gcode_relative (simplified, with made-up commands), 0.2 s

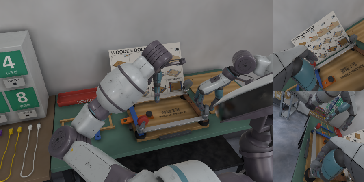R 600 -152 127, 0 0 -100, 31 95 0, 17, tips 22 38 153, 29 76 154, 5 74 155. L 688 86 212, 0 0 -100, -100 0 0, 119, tips 21 14 152, 30 -130 154, 6 -130 154. Base. Camera -89 341 771, 80 -19 -57, -25 -97 -3

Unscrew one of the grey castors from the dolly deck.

T1 G91 G1 X-0.5 Y-1.6 Z0.1 A0.1 B-0.2 C8.2 S2.1
